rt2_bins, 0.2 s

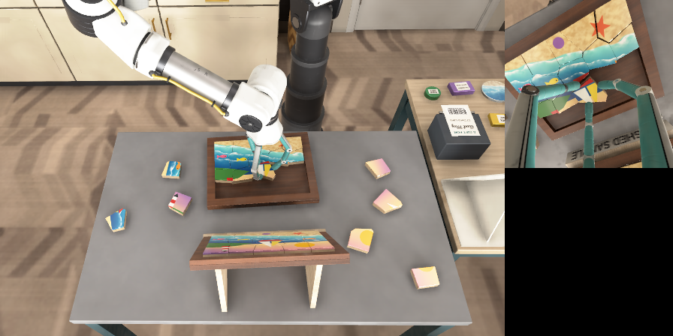R 278 -361 868, 0 0 -100, 100 8 0, 38, tips 0 -25 199, 22 13 199, -22 13 199. Base. Camera 767 -687 1734, -48 29 -83, 53 85 -2

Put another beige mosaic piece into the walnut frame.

0 128 128 128 128 128 128 221 128 128 128 128 128 128 128 128 128 128 128 128
